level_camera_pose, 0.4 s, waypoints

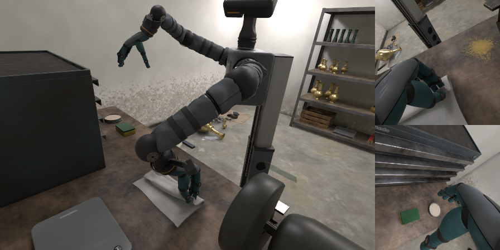R -222 142 889, 0 100 0, -100 0 5, 96, tips 15 -12 123, 21 106 124, 4 106 125, -13 107 122, -28 104 102. L 27 431 439, 12 99 -10, -64 0 -77, 4, tips 16 -37 125, 22 -56 126, 4 -55 126, -13 -49 121, -28 -51 109. Camera 478, 2 42 91, 100 -4 0
R445535472500600500400500505096t500500500i500500500m500500500r500500500l500500500 L507608360512599490436500423004t500500500i500500500m500500500r500500500l500500500

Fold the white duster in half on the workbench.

R444535472500600500400500505096 L507610359512599490435500424000t499497499i500502499m500501499
